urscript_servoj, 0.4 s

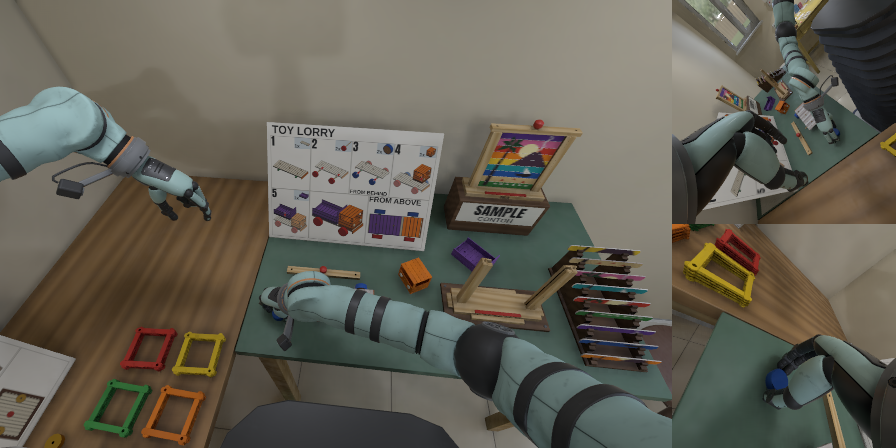R joints 44 -1 -71 67 42 -52 32, 364 172 13, 0 0 -100, 50 87 0, 33, tips 13 17 105, 17 63 106, 3 62 106. L joints 50 82 -51 100 143 -77 -43, 419 303 272, 0 0 -100, -8 100 0, 30, tips 12 -9 105, 12 -68 105, 6 -36 62. Torso joints 359. Base. Head 6 49. Camera 85 10 685, 63 6 -77, 10 -100 0
servoj([0.7650, -0.0156, -1.2321, 1.1645, 0.7315, -0.9106, 0.5605]) # right
rq_move(150) # right
set_thumb([0.013, 0.017, 0.105]) # right
set_index([0.017, 0.063, 0.106]) # right
set_middle([0.003, 0.062, 0.106]) # right
servoj([0.8677, 1.4259, -0.8936, 1.7477, 2.5035, -1.3479, -0.7544]) # left
rq_move(159) # left
set_thumb([0.012, -0.009, 0.105]) # left
set_index([0.012, -0.068, 0.105]) # left
set_middle([0.006, -0.036, 0.062]) # left
set_torso([0.359])
set_base([0.000, 0.000, 0.0000])
set_head([0.0989, 0.8486])

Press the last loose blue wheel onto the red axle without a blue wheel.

rq_move(224) # right
set_thumb([0.013, 0.023, 0.105]) # right
set_index([0.017, 0.054, 0.106]) # right
set_middle([0.003, 0.054, 0.106]) # right
set_head([0.1012, 0.8492])
